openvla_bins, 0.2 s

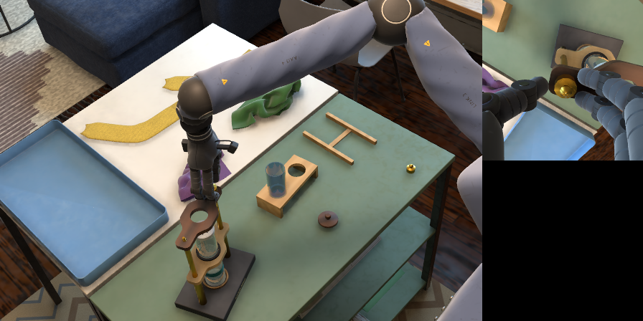R -74 61 1647, 12 67 73, -23 73 -64, 32, tips 0 -28 177, 15 27 178, -15 27 178. Camera 1576, -11 -67 -73

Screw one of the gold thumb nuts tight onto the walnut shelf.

127 128 129 119 73 68 55 128 128 128 128 128 128 128 128 128
